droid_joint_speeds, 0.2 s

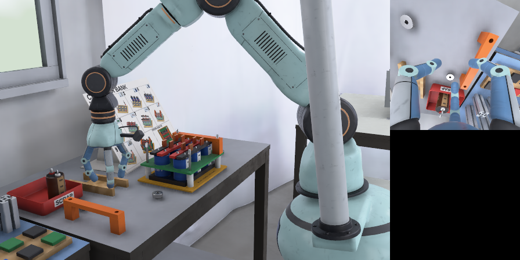R joints -24 27 95 -4 50 -51, 465 208 106, 0 0 -100, 22 98 0, 61, tips 0 -38 147, 33 19 147, -33 19 146. Torso joints 270. Base. Camera -218 948 493, 48 -84 -26, -87 -49 -2

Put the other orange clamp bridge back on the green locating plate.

[-0.38, 0.32, -0.41, -0.08, 0.10, -0.31, 0.57, 0.000, 0.000, 0.000, 0.000, 0.000, 0.000, 0.000, 0.000, 0.000, 0.000, 0.000, 0.000, 0.00]
